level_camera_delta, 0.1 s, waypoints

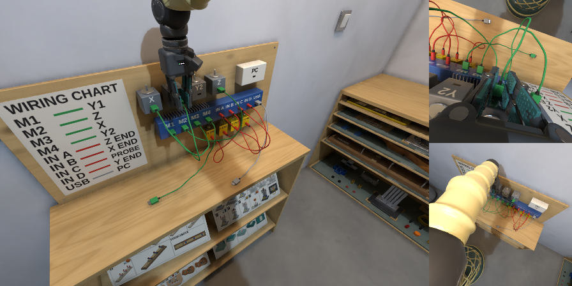R -99 278 534, 0 100 1, -84 0 -55, 19. Camera 1387, 0 64 77, 100 -1 0

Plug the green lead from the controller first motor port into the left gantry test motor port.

R501500499500500500513
